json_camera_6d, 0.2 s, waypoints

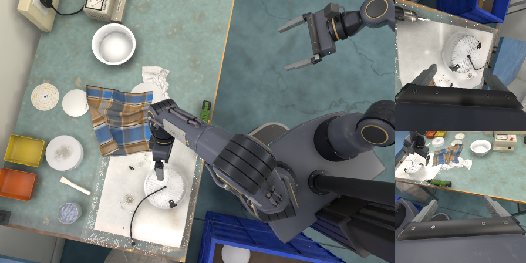R 261 -244 751, -75 18 64, -11 -98 15, 110. L -109 105 862, -8 69 72, -14 70 -70, 110. Camera 1743, 0 -12 -99
{"right": {"position": [0.261, -0.244, 0.751], "rotation": [-0.653, -0.041, -0.756, -0.111, -0.982, 0.150], "gripper": 0.110}, "left": {"position": [-0.109, 0.105, 0.862], "rotation": [0.986, 0.159, -0.042, -0.143, 0.704, -0.695], "gripper": 0.110}}

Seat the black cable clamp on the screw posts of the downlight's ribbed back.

{"right": {"position": [0.261, -0.244, 0.750], "rotation": [-0.653, -0.041, -0.756, -0.111, -0.982, 0.150], "gripper": 0.110}, "left": {"position": [-0.128, 0.100, 0.841], "rotation": [0.910, 0.364, -0.199, -0.403, 0.660, -0.634], "gripper": 0.070}}
